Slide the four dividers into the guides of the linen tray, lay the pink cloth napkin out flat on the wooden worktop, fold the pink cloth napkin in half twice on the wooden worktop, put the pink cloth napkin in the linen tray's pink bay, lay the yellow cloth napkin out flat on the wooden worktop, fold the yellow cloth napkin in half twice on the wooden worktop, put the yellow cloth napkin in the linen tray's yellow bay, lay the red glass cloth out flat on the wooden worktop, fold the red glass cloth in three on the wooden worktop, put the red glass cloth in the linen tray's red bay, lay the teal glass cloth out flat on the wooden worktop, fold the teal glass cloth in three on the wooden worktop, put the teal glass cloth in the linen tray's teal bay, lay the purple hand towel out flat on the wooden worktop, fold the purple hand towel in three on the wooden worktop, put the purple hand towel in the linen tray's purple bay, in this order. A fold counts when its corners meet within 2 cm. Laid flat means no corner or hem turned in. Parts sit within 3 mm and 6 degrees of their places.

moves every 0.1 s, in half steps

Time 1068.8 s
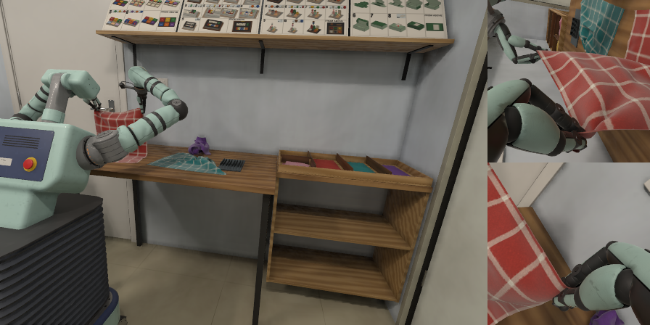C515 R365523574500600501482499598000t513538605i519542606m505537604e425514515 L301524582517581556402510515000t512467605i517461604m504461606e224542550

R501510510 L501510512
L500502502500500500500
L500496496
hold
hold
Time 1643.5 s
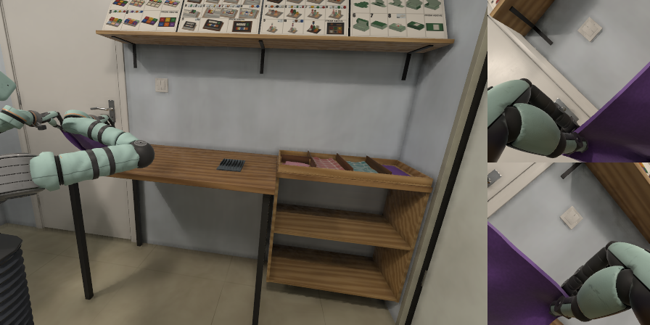C515 R352541516510571569509430571001t511530606i514544606m504542606e413546444 L294541524511571570489571430000t512469606i515457605m502460606e216552478

R504438518 L504442518
R504442518 L504444520
R504444518504500500500 L503444522
R502444520 L502442520502500500500
R500444520 L500442520504500500500
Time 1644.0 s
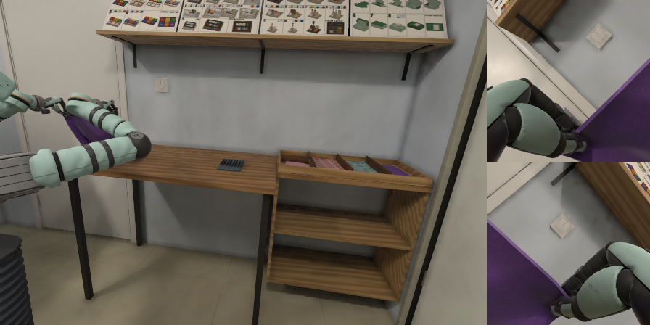C515 R353524523510571570509429570001t511530606i514544606m504542606e410539446 L295524531511571570489571430000t512469606i515457605m502460606e220544480

R500444520 L500444520
R503444522504498500500 L502442520
R505444522e483478508 L504442520504500500500
R505444522e481476508 L504444520
R502444520504500502500e479478511 L502442518
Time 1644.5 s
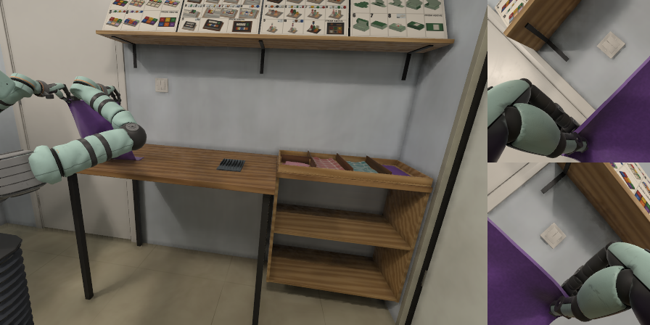C515 R354510529509570571508428569001t511530606i514544606m504542606e405532449 L296511537511569571489572432000t512469606i515457605m502460606e225536480

R502444518 L500442518
R504444520 L500442520504500500500
R504442518504500500500 L502440518e520468498
R504442516 L500440514504500500500
R502440516504500500500e473474507 L500440516506500499500
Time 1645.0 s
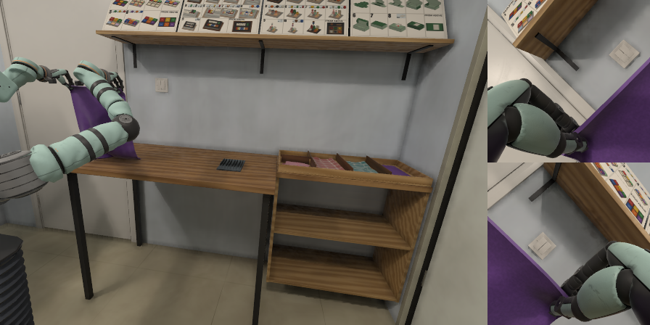C515 R355494536509568572509427568001t511530606i514544606m504542606e398526452 L296494544511568573489573433000t512469606i515457605m502460606e232528480

R502440514506500499500e472470505 L504442516
R501442512e472474505 L504444516504500500500
R501444512504500500500 L502446516504500500500
R502446516504500500500 L502448518504500498500
R502446516506500499500 L504448516506500497500
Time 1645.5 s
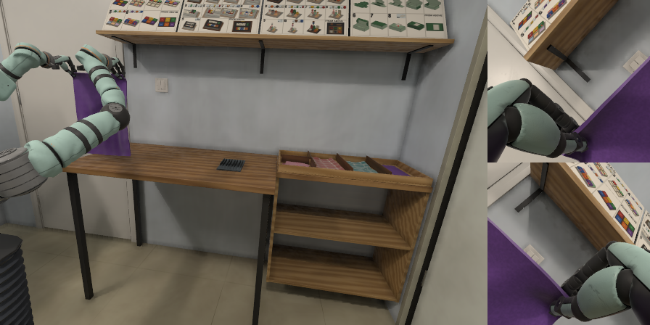C515 R356479541509566574508425566001t511530606i514544606m504542606e390517452 L298479550512566574490575435000t512469606i515458605m502460606e239518478

R501452510 L503454510
R501460506 L501462506
R500476502 L498478502
L500492500
hold
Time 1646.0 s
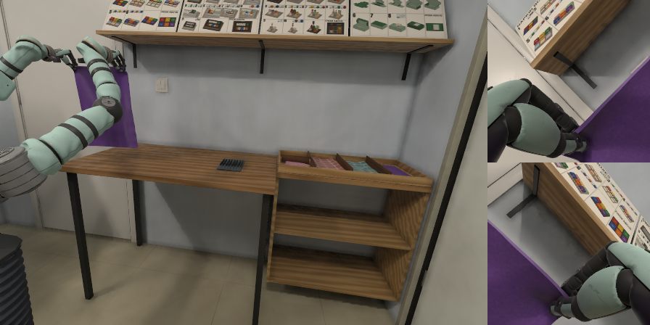C515 R356473542510565575508424565001t511530606i514544606m504542606e385513453 L298473552512565575490576436000t512469606i515458605m502460606e244514476

R500498498502502500500
hold
hold
hold
L500498496
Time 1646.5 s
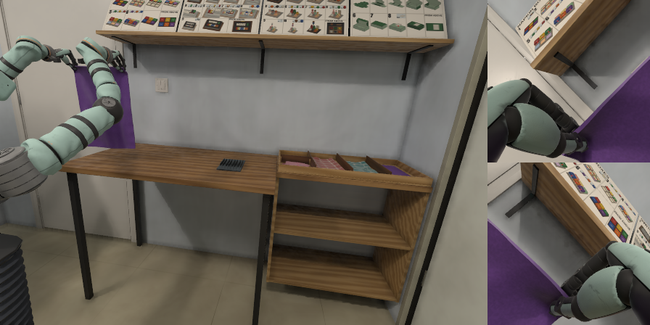C515 R356473543510565576509424564001t511530606i514544606m504542606e385513453 L298473552512565575490576436000t512469606i515458605m502460606e244514476

hold
hold
hold
hold
hold
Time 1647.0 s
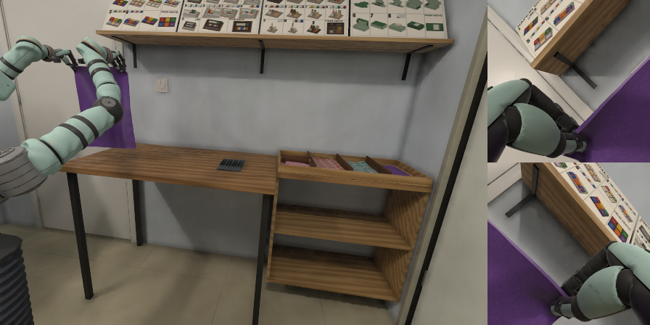C515 R356473543510565576509424564001t511530606i514544606m504542606e385513453 L298473551512565575490576436000t512469606i515458605m502460606e244514476

hold
hold
hold
hold
hold
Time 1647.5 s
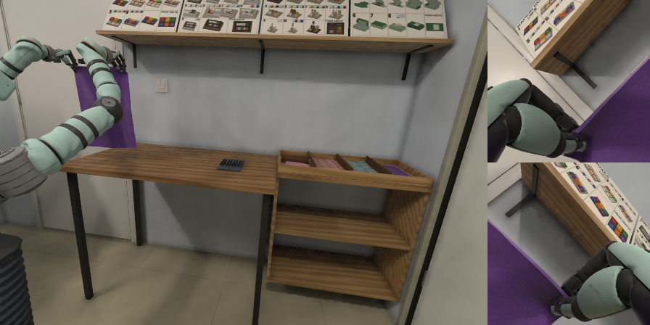C515 R356473543510565576509424564001t511530606i514544606m504542606e385513453 L298473552512565575490576436000t512469606i515458605m502460606e244514476

hold
hold
hold
hold
hold
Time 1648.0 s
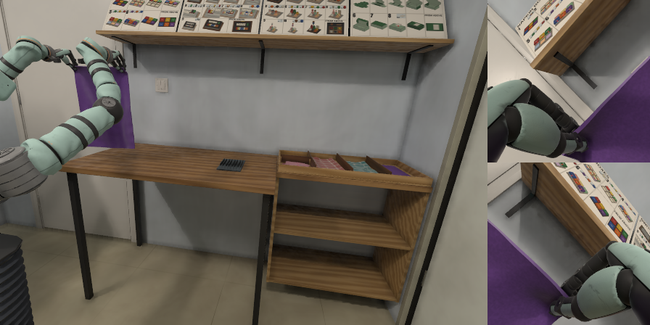C515 R356473543510565576509424564001t511530606i514544606m504542606e385513453 L298473552512565575490576436000t512469606i515458605m502460606e244514476

hold
hold
hold
hold
hold
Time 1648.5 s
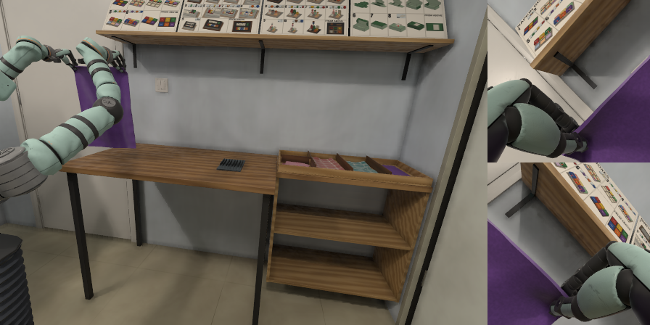C515 R356473543510565576509424564001t511530606i514544606m504542606e385513453 L298473552512565575490576436000t512469606i515458605m502460606e244514476

hold
hold
hold
hold
hold
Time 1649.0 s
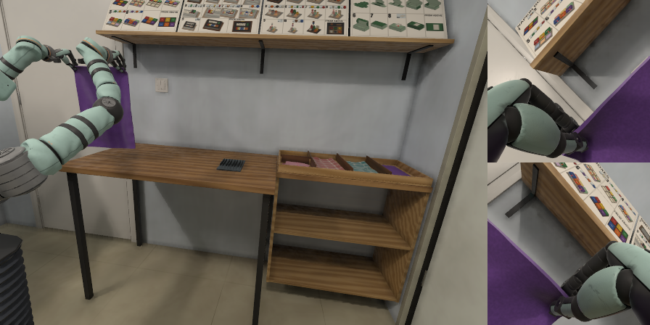C515 R356473543510565576509424564001t511530606i514544606m504542606e385513453 L298473552512565575490576436000t512469606i515458605m502460606e244514476

hold
hold
hold
hold
hold
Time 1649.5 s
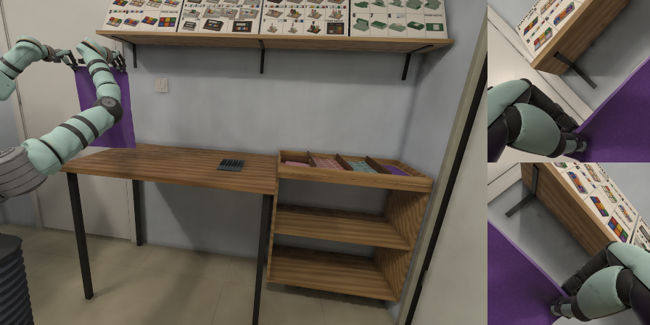C515 R356473543510565576509424564001t511530606i514544606m504542606e385513453 L298473552512565575490576436000t512469606i515458605m502460606e244514476

hold
hold
hold
hold
hold
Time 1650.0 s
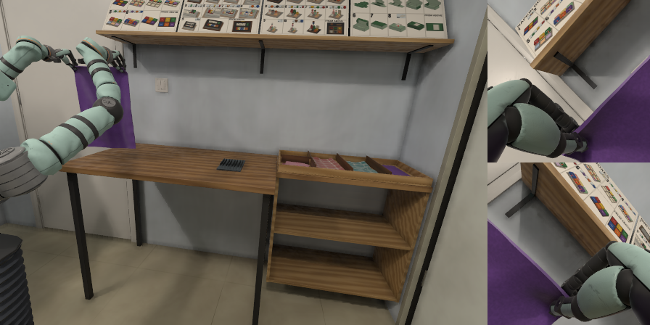C515 R356473543510565576509424564001t511530606i514544606m504542606e385513453 L298473552512565575490576436000t512469606i515458605m502460606e244514476

hold
hold
hold
hold
hold
hold
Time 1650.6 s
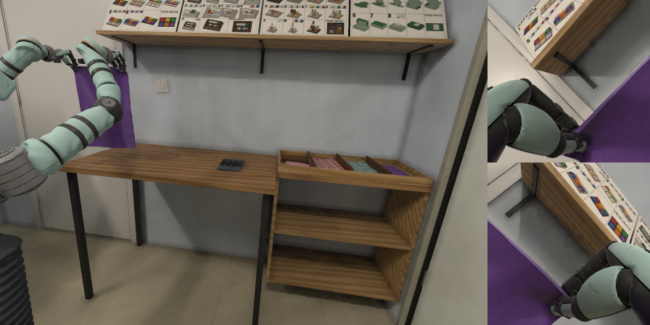C515 R356473543510565576509424564001t511530606i514544606m504542606e385513453 L298473552512565575490576436000t512469606i515458605m502460606e244514476

hold
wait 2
B505501500
B514501500
B524500500
B532500501
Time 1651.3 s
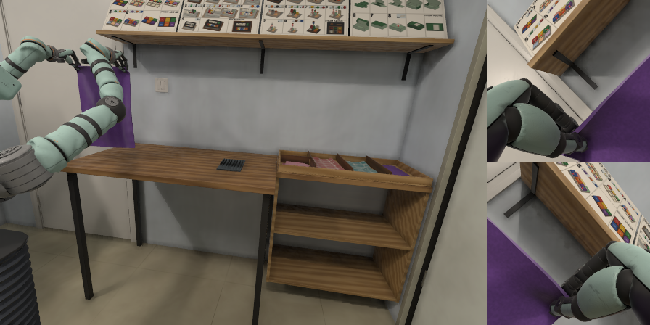C515 R357472550510564576509424564001t511530606i514544606m504542606e385513459 L299473558512564576490576436000t512469606i515458605m502460606e245514482

B539500501
B545500501
B550500501
B553500501
B553500501
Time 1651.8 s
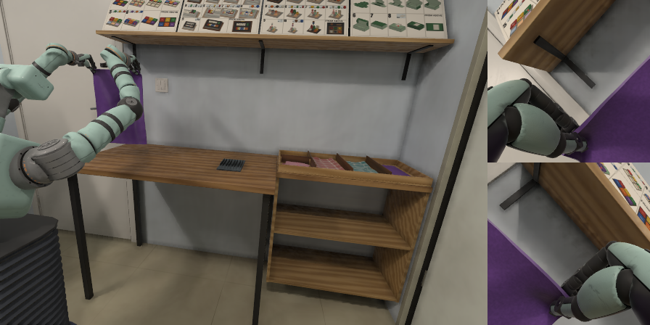C515 R360473577510565576508424564001t511530606i514544606m504542606e389513484 L302473585512565575490576436000t512469606i515458605m502460606e248514506

B552500500
B549500500
B545500501
B539500501
B532500500
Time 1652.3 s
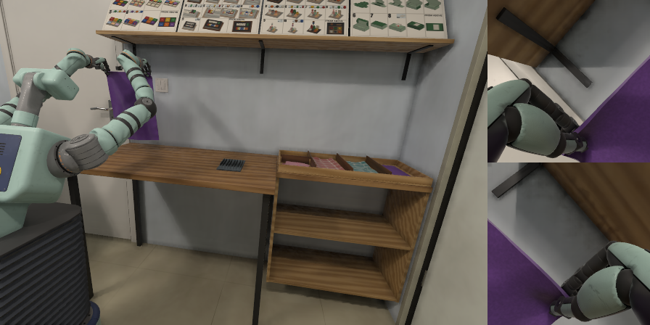C515 R364473601510565576508424564001t511530606i514544606m504542606e393513509 L305473610512565575491576436000t512469606i515458605m502460606e251514532

B523500500
B514500501
hold
hold
hold
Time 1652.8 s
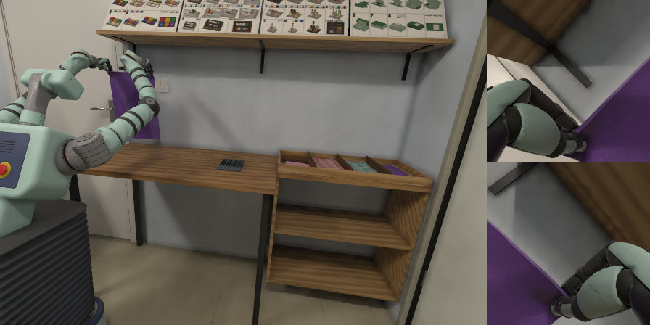C515 R364472605510564576508423564001t511530606i514544606m504542606e394513516 L306472614512564576491577436000t512469606i515458605m502460606e252514538

hold
hold
hold
hold
hold
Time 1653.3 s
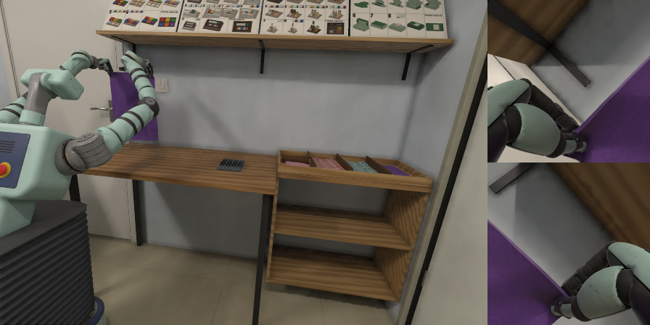C515 R364473606510565576508424564001t511530606i514544606m504542606e393513516 L306473614512565575491576436000t512469606i515458605m502460606e252514538

hold
hold
hold
hold
hold
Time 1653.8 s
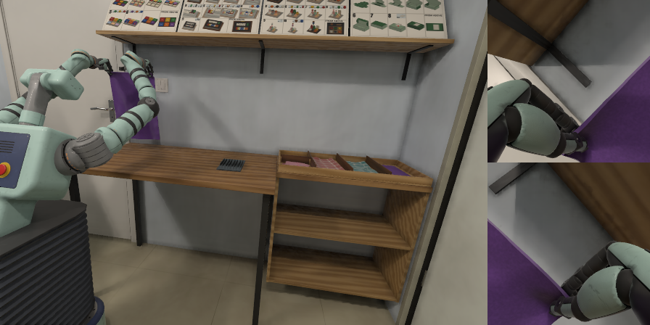C515 R364473606510565576508424564001t511530606i514544606m504542606e394513516 L306473614512565575491576436000t512469606i515458605m502460606e252514538

hold
hold
hold
hold
hold
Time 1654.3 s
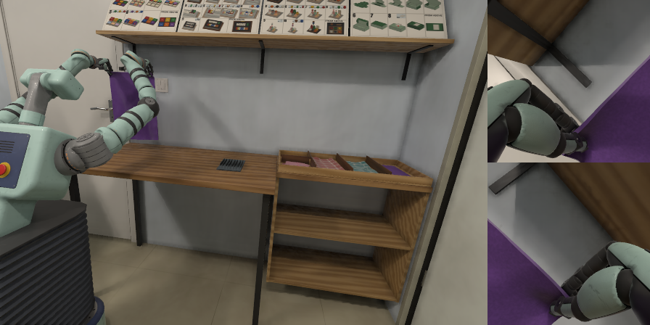C515 R364473606510565576508424564001t511530606i514544606m504542606e394513516 L306473614512565575491576436000t512469606i515458605m502460606e252514538

hold
hold
hold
hold
hold
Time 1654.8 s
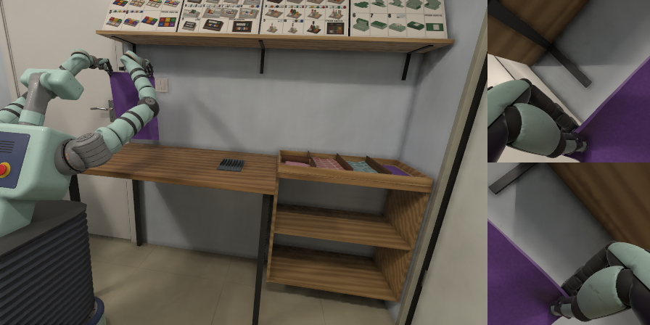C515 R364473606510565576508424564001t511530606i514544606m504542606e394513516 L306473614512565575491576436000t512469606i515458605m502460606e252514538

hold
hold
hold
hold
hold
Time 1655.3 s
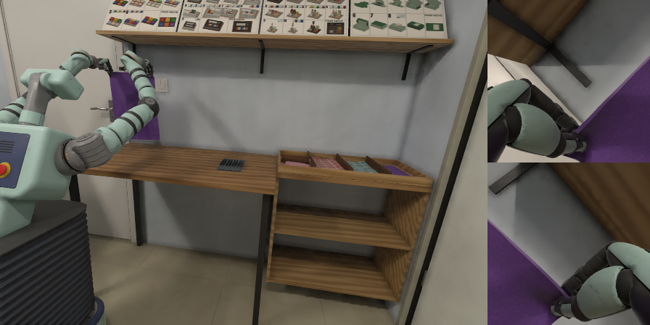C515 R364473606510565576508424564001t511530606i514544606m504542606e394513516 L306473614512565575491576436000t512469606i515458605m502460606e252514538

hold
hold
hold
hold
hold
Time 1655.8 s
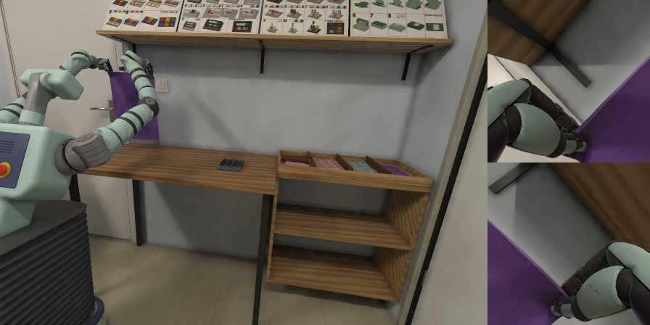C515 R364473606510565576508424564001t511530606i514544606m504542606e394513516 L306473614512565575491576436000t512469606i515458605m502460606e252514538

hold
hold
hold
hold
hold
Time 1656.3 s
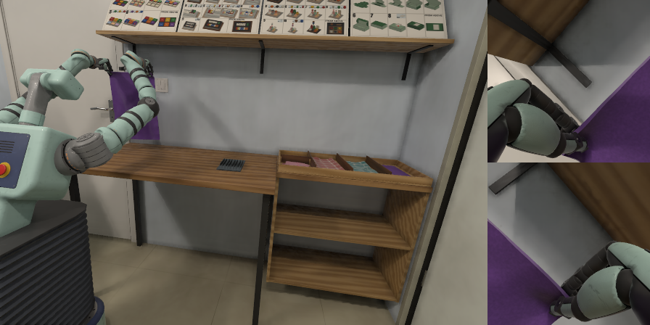C515 R364473606510565576508424564001t511530606i514544606m504542606e394513516 L306473614512565575491576436000t512469606i515458605m502460606e252514538

hold
hold
hold
hold
hold
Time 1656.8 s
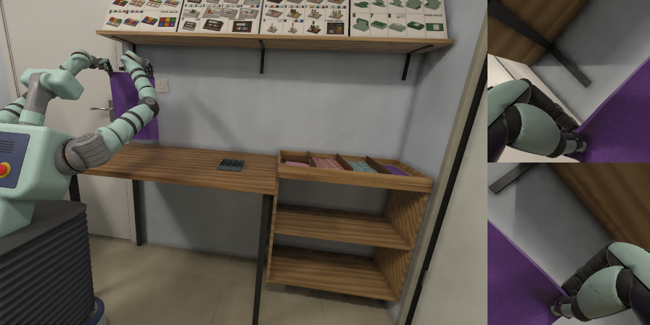C515 R364473606510565576508424564001t511530606i514544606m504542606e394513516 L306473614512565575491576436000t512469606i515458605m502460606e252514538

hold
hold
hold
hold
hold
hold
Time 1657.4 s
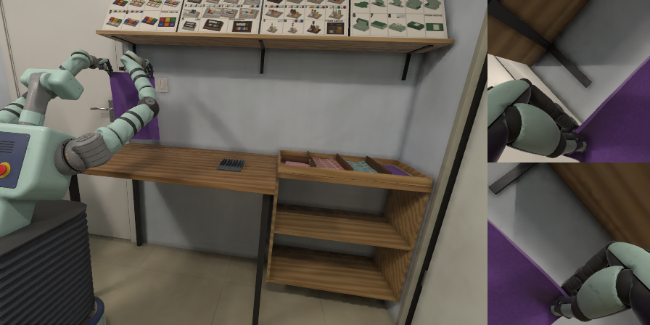C515 R364473606510565576508424564001t511530606i514544606m504542606e394513516 L306473614512565575491576436000t512469606i515458605m502460606e252514538

R500504504502500500500 L502504504502500500500
R504514514 L506512513
R507524521504500500500 L509520521504502500500
R507528523506500499500 L507524525506502499500
R507528521506500499500 L507526521506502499500
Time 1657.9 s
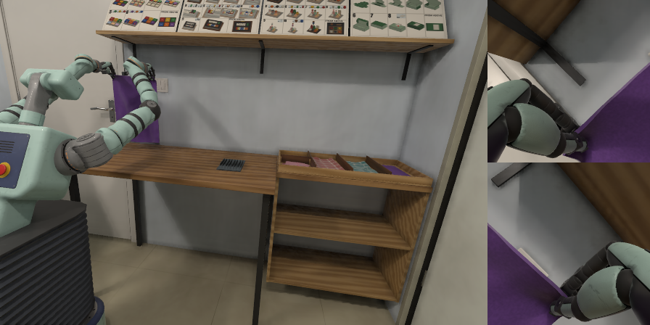C515 R365477610510563577508422562001t511530606i514544606m504542606e395517518 L307477618512563577490578438000t512469606i515458605m502460606e253517540

R506528515504500500500 L506528513506500499500
R502526498500500500500 L502528498500500500500
R498526482494500501500 L498528482494500501500
R497526472492500501500 L496526468492500501500
R494528466490500501500 L495526462490500501500
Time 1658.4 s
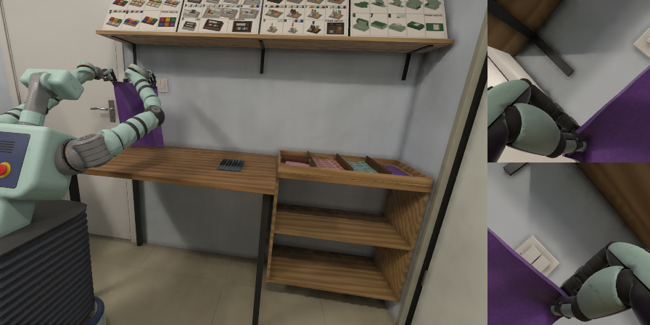C515 R366486610510564577508423563001t511530606i514544606m504542606e399522518 L308486618512563576490577437000t512469606i515458605m502460606e249523542

R493530463490500501500 L493528463490500501500
R493528463490500501500 L493528463490500503500
R495528462490500501500e519508492 L493528463490500503500e480512502
R493526463490500501500 L495528462490500501500e480510500
R495526460490500501500 L495530460490500501500
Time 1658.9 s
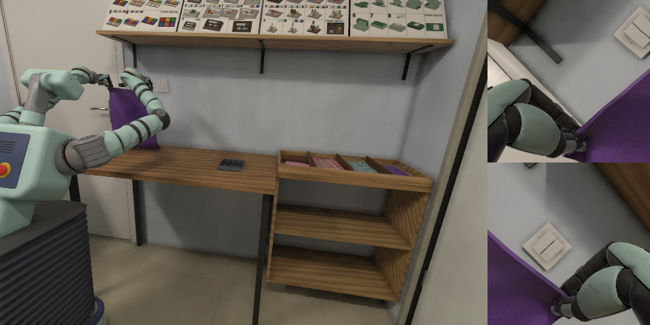C515 R364495601509569571509428569001t511530606i514544606m504542606e406525516 L307494609511569572489572432000t512469606i515458605m502460606e243527542

R493530459490500501500 L495532460490500501500
R495530458490500501500 L495530460490500501500
R493532461490500501500 L493530461490500501500
R495532460488500501500 L495532458488500501500
R495534458488500501500 L495534458488500503500
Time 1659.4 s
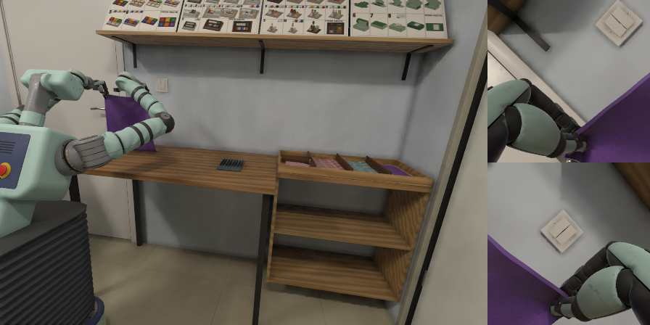C515 R363505589508576564510435575001t511530606i514544606m504542606e411528513 L305505597511576565488565425000t512469606i515457605m502460606e238531543

R495532458490500501500 L493534459488500503500
R493530459488500501500 L493532459488500501500
R493530459488500501500 L493532459488500501500
R493532459488500501500 L493532459488500501500
R495532460488500501500 L493532459490500503500
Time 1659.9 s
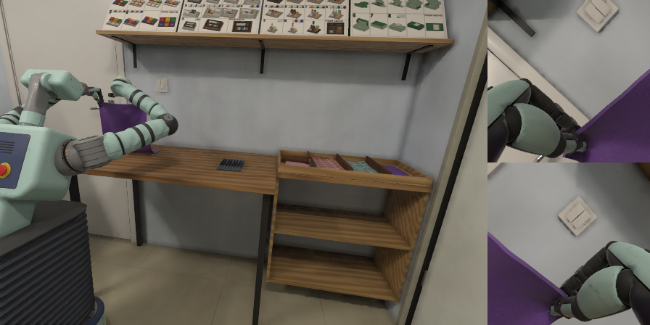C515 R361515578507582557510443581001t511529606i514544606m504542606e416529510 L303515586510582557487558419000t512469606i515457605m502460606e233532542

R495532458488500501500 L491532459490500503500
R493532459490500501500 L491532459488500501500
R491532459490500501500 L491532459490500501500
R491532459490500501500 L493534459490500501500
R493534459490500501500 L495534458490500501500
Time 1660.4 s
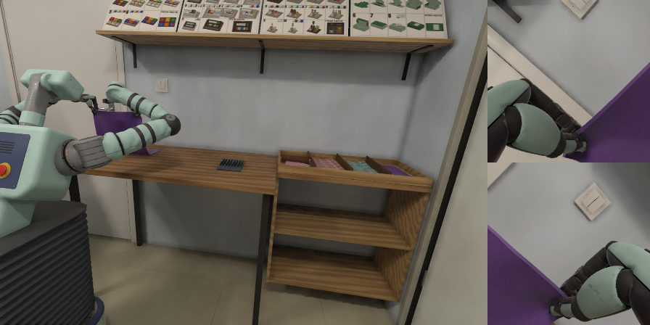C515 R360524568506586550511449586001t511529606i514544606m504541606e420529506 L301525576508586551486551415000t512469606i515457605m502460606e227532540

R493534461490500501500 L495534458490500503500
R493534461490500501500 L493536459490500503500
R493534463490500501500 L493534461490500501500
R494530464492500501500 L496530464490500501500
R494524468492500501500 L498524468492500501500
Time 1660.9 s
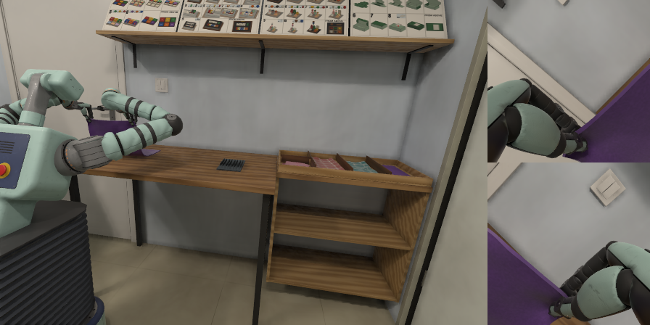C515 R358536557505590543511457589001t511529606i514543606m504541606e423528502 L300536565507590543485543411000t512469606i515457605m502460606e223530537

R497518474 L499520474
R498510484 L498510484
R497502492498500498500 L499500494498500500500
hold
R500496498498500500500 L500496498498500500500
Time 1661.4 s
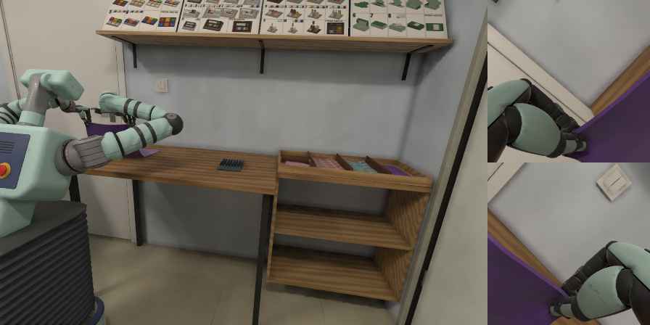C515 R357539553506591540511459591001t511529606i514543606m504541606e423527501 L300539562507591541485541410000t512469606i515457605m502460606e222529537

hold
R500496498
hold
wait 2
L502496498
hold
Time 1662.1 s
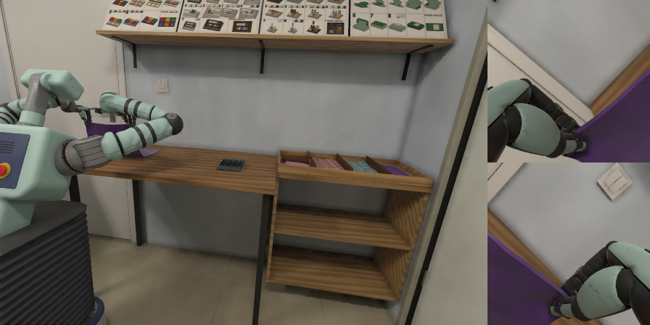C515 R358539554505592540512460591001t511529606i514543606m504541606e424527501 L300539562507591540485541410000t512469606i515457605m502460606e223529537

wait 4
L500496498
hold
R498496500 L500496500 B499500500
R498496504 L500496502 B497500500
R500496504 L500496504 B496500500
R500496504 L500496504 B496500500
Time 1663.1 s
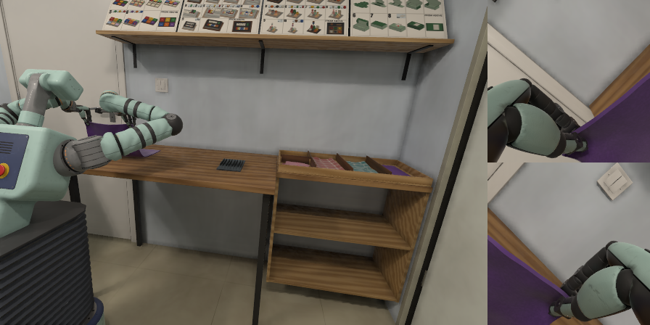C515 R358539554506592540512460591001t511529606i514543606m504541606e423527501 L300539562507591540485541410000t512469606i515457605m502460606e223529536

R501498508 L501498508 B495500500
R501498510 L501498510 B494500500
R501496510502500500500 L501496510 B493500500
R501496512 L501496512 B492500500
R500496514 L502496514e509524509 B492500500
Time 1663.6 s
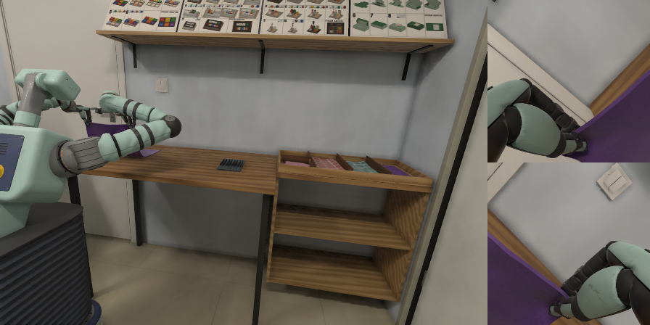C515 R358539554506591540511459591001t511529606i514543606m504541606e422529498 L300539562507591540485540410000t512469606i515457605m502460606e223532534

R500496516 L502496516 B491499501
R502496518 L502498518 B490499501
R504496518 L502498518 B489500500
R502496520 L502496520502500500500 B488500500
R501496522 L503496522 B488500500
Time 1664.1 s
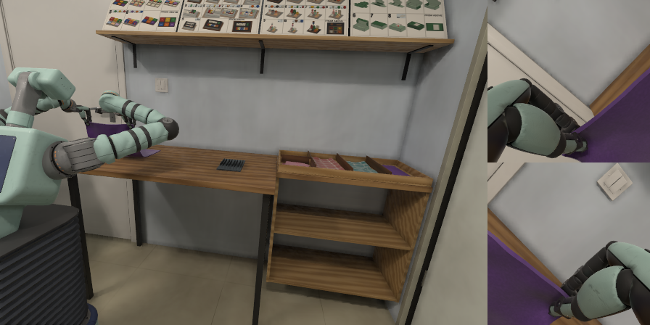C515 R357539554505591540511460591001t511529606i514543606m504541606e421531495 L300539562507591540485541410000t512469606i515457605m502460606e224536529

R501496522 L503496522 B487500500
R503498524 L503498524 B486500500
R503498524 L503496524 B486500501
R503496526 L503496526 B486499501
R501496528 L503498528 B485499500
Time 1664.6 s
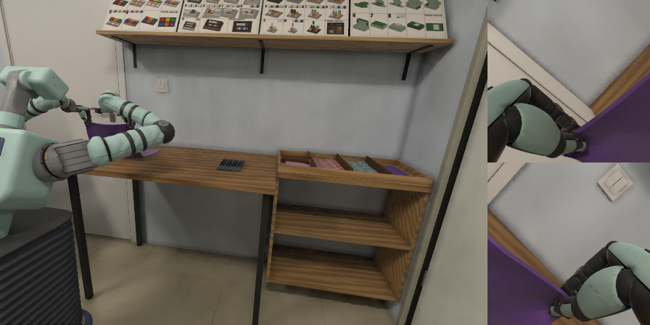C515 R357539554505591540511460591001t511529606i514543606m504541606e418534490 L299539562506591540485541410000t512469606i515457605m502460606e225539523

R503498528 L505496528 B484500500
R503496528 L503496528 B484500500
R504496530 L501496528 B484500500
R504496530 L504498530 B484500501
R504496530 L504498532 B483499501
